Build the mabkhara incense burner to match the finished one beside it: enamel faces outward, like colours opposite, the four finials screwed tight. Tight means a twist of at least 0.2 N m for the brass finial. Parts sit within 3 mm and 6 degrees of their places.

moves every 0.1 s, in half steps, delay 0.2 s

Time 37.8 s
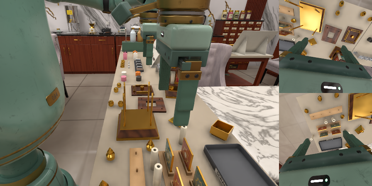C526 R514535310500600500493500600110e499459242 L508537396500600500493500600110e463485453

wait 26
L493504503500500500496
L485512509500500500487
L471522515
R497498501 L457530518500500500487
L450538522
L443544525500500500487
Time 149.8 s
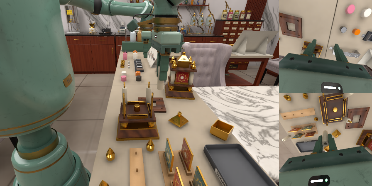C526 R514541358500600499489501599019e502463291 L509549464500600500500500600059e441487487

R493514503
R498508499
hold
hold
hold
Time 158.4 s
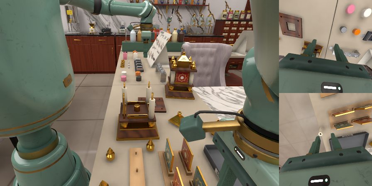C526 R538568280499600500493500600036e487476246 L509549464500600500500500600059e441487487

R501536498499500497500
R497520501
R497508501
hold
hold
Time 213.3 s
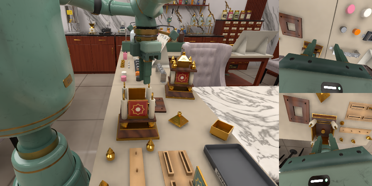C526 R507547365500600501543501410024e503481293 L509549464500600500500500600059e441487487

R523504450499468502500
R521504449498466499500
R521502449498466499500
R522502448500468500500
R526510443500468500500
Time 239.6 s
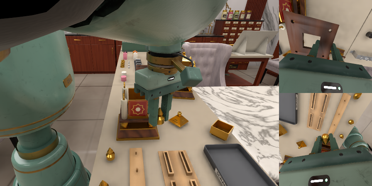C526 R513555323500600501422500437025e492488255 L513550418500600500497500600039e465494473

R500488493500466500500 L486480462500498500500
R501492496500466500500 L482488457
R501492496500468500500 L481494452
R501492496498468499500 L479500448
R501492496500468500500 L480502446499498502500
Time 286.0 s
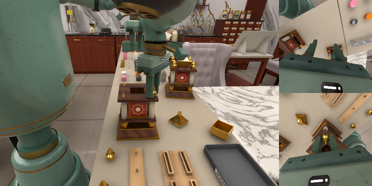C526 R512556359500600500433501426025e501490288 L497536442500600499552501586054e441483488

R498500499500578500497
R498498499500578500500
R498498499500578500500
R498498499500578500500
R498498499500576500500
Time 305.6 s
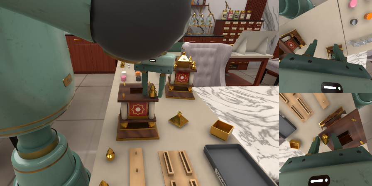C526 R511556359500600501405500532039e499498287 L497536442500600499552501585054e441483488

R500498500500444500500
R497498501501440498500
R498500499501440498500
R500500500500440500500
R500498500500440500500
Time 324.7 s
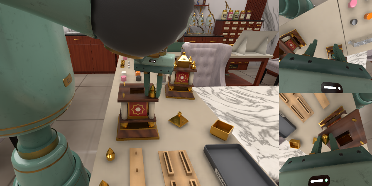C526 R511556359500600501405500532025e500496287 L497536442500600499552501585054e441483488

hold
hold
R500498500
hold
hold
hold
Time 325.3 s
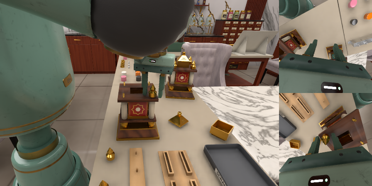C526 R511556359500600501405500532039e500496287 L497536442500600499552501585054e441483488

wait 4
R498500499500494500500
R498500499500472500500
R500500500500450500500
R500498500501440498500
R500498500501440498500
R498500499500440500500
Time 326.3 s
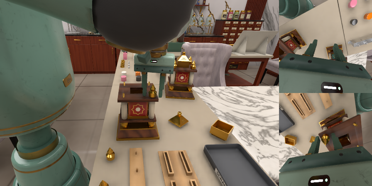C526 R511556359500600501400500506039e500494287 L497536442500600499552501585054e441483488

R500498500500440500500
R500498500500440500500
R499498502501440498500
R497500501501440498500
R498500499500440500500
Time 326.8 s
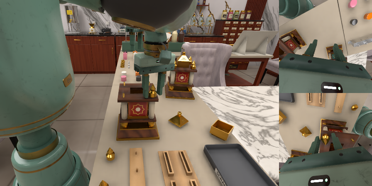C526 R512556359500600502414501450039e501489287 L497536442500600499552501585054e441483488

R500498500500442500500
R500498500500442500500
R498500499501440498500
R498500499501440498500
R499498497500440500500
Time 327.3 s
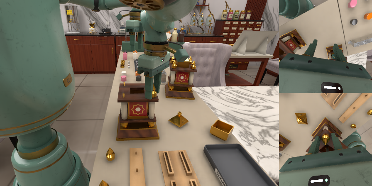C526 R512556359499600502455501410039e502485288 L497536442500600499552501585054e441483488

R500498500500442500500
R500500500500440500500
R500498500500440500500
R500498500501440498500
R498500499501442498500
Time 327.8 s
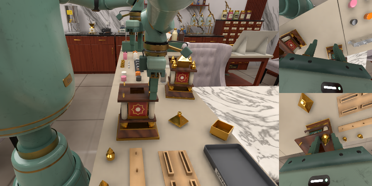C526 R512556359499600501512502401039e503481289 L497536442500600499552501585054e441483488

R498498499500442500500
R498498499500440500500
R499500502501440498500
R500500500501440498500
R500498500500440500500
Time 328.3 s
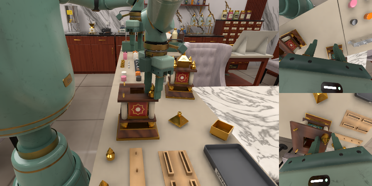C526 R512556359499600501564502424039e503477291 L497536442500600499552501585054e441483488

R498498499500440500500
R500500500500446500500
R500500500500468500500
hold
hold
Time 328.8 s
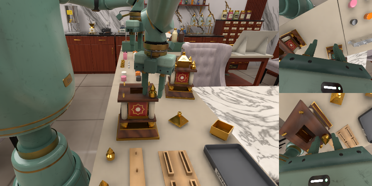C526 R512556359499600501594502467039e503475292 L497536442500600499552501585054e441483488

hold
hold
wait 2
R498498499500500500497
R498498499500500500497
R500500500500500500497
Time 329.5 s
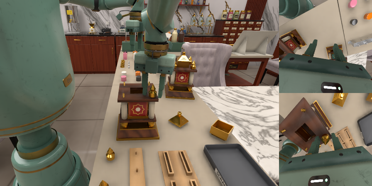C526 R512556359499600500595501468036e503475292 L497536442500600499552501585054e441483488

R500500500
R500500500500500500497
hold
R498498499500500500497
hold
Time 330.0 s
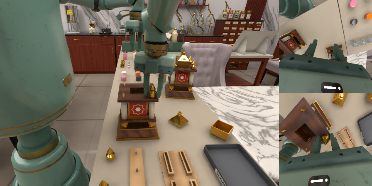C526 R512556359499600500595501468030e503475292 L497536442500600499552501585054e441483488

R500498500500500500497
R500500500
R500500500500500500497
hold
R500500500500500500497
R500500500500500500497
R500500500500500500497
R500500500500500500497
R500500500500500500497
R500500500500500500497
R500500500500500500497
R500500500500500500497
R500500500500500500497
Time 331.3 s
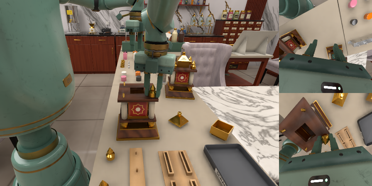C526 R512556359499600500595501468025e503475292 L497536442500600499552501585054e441483488

R500500500500500500497
R500500500500500500497
R500500500500500500497
R500500500500500500497
R500500500500500500497
R500500500500500500497
R500500500500500500497
R500500500500500500497
R500500500500500500497
R500500500500500500497
R500500500500500500497
R498500499500508500497
R498500499500536500497
R498500499500564500500
R498500499502576501500
R500500500502578501497
R500500500499576502500
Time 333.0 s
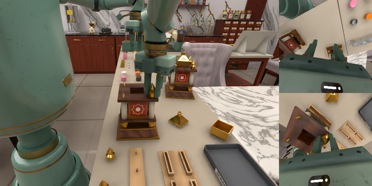C526 R512556359499600501574501433025e503477291 L497536442500600499552501585054e441483488

R500500500499578502500
R500500500500578500500
R500500500500578500500
R500500500502576501500
R500500500502576501500
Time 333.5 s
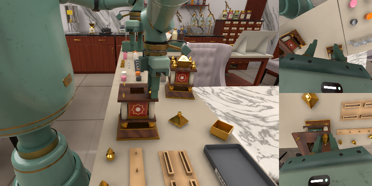C526 R512556359499600501508501400025e503481289 L497536442500600499552501585054e441483488

R500500500500578500500
R500500500500578500500
R500500500502576501500
R500500500502576501497
R498500499500578500500
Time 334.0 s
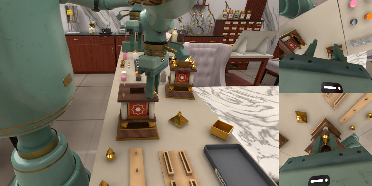C526 R512556359500600502439501421025e502486288 L497536442500600499552501585054e441483488

R498500499500578500500
R500500500499578502500
R500500500501578503500
R500500500502578501500
R498498499500576500500
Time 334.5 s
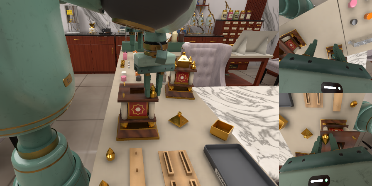C526 R511556359500600501401500484025e501492287 L497536442500600499552501585054e441483488

R498498499500570500500
R498498499500540500497
R498498499500512500497
R498498499500502500497
R498498499500500500497
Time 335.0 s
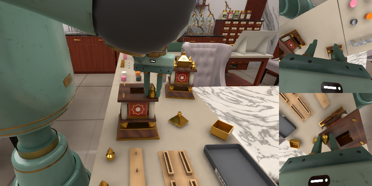C526 R511556359501600501405500532025e500496287 L497536442500600499552501585054e441483488

R498498499500498500497
R498498499500500500497
R498498499500500500497
R498498499500500500497
R498498499500500500497
R498498499500500500514
hold
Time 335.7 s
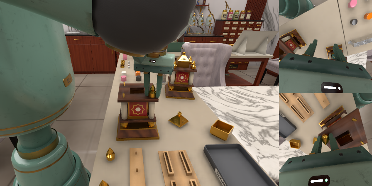C526 R511556359501600501405500532025e500496287 L497536442500600499552501585054e441483488

hold
R500500500
hold
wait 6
R498500499500494500500
R500500500500472500500
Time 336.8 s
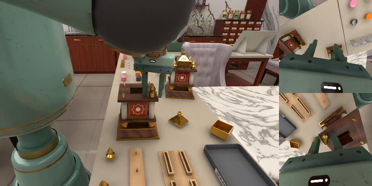C526 R511556359501600501405500532039e500496287 L497536442500600499552501585054e441483488

R500498500500450500500
R500498500501440498500
R500500500501440498500
R498498499500440500500
R498498499500440500500
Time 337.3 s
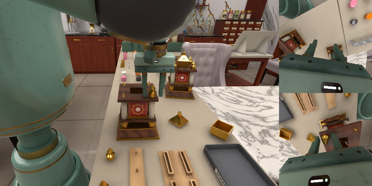C526 R512556359501600502401501488039e501493287 L497536442500600499552501585054e441483488

R500498500500440500500
R500498500500440500500
R500500500501442498500
R500500500501440498500
R498498499500440500500
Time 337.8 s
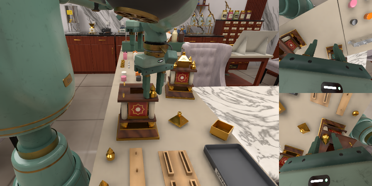C526 R512556359500600502423502436039e502488287 L497536442500600499552501585054e441483488

R497498501500440500500
R497500501500440500500
R498500499500440500500
R500498500501440498500
R500498500501442498500
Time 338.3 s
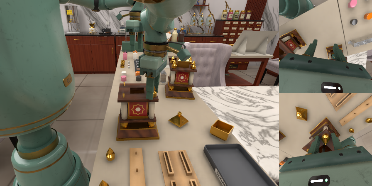C526 R512556359499600502472501404039e502484288 L497536442500600499552501585054e441483488

R498500499500442500500
R500498500500440500500
R500498500500440500500
R500500500501440498500
R498500499501440498500
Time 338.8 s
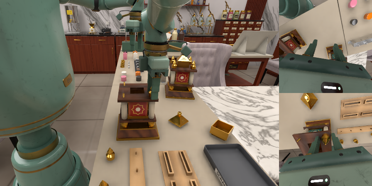C526 R512556359498600502529502404039e503480290 L497536442500600499552501585054e441483488

R498498499500442500500
R500498500500440500500
R500500500500440500500
R498500499500440500500
R499498497501440498500
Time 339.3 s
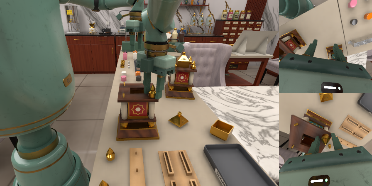C526 R512556359498600501577502436039e503477291 L497536442500600499552501585054e441483488

R498498499501448498500
R500498500500470500500
R500500500
hold
R498500499500500500500
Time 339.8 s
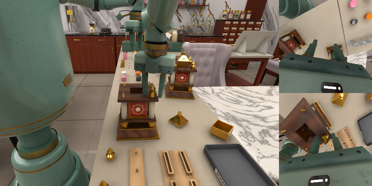C526 R512556359498600500595502468039e503474292 L497536442500600499552501585054e441483488

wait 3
R500498500500500500497
R500498500500500500497
R500500500500500500497
R498500499
R498500499500500500497
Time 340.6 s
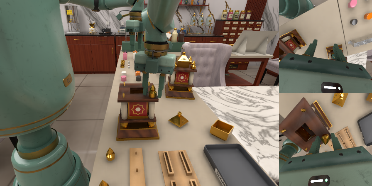C526 R512556359498600500595502468033e503474292 L497536442500600499552501585054e441483488

hold
R500498500500500500497
hold
R498500499500500500497
R498500499
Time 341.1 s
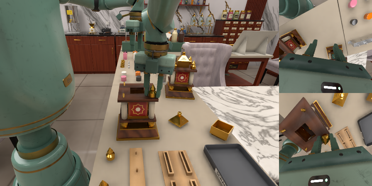C526 R512556359498600500595502468027e503474292 L497536442500600499552501585054e441483488

R498500499500500500497
hold
R498500499500500500497
R498500499500500500497
R498500499500500500497
R500500500500500500497
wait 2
R500500500500500500497
R498500499500500500497
R498500499500500500497
hold
R500500500500500500497
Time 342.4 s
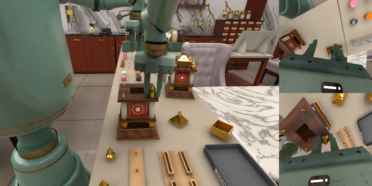C526 R512556359499600500595501468025e503474292 L497536442500600499552501585054e441483488

R500500500500500500497
R500500500500500500497
R500500500500500500497
R500500500500500500497
R498500499500500500497
R498500499500500500497
hold
R500500500500500500497
R500500500502500501497
R500500500502500501497
hold
R498500499499508502500
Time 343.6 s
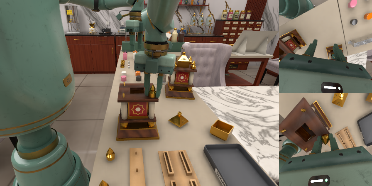C526 R512556359499600501595501468025e503475292 L497536442500600499552501585054e441483488

R498500499499536502500
R498500499499564502500
R500500500500576500500
R500500500502578501500
R498500499502578501500
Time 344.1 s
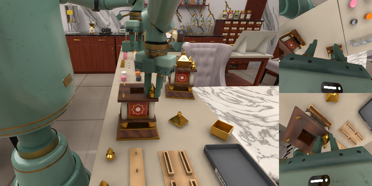C526 R512556359499600501574501433025e503476291 L497536442500600499552501585054e441483488

R498500499499578502500
R498500499501578503500
R500500500502578501500
R500498500500578500500
R500498500499578502500
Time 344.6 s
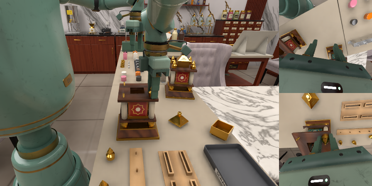C526 R512556359499600502508502400025e503481289 L497536442500600499552501585054e441483488

R500498500501578503500
R500498500502578501500
R500500500500578500500
R500500500500576500500
R497500501500572500500
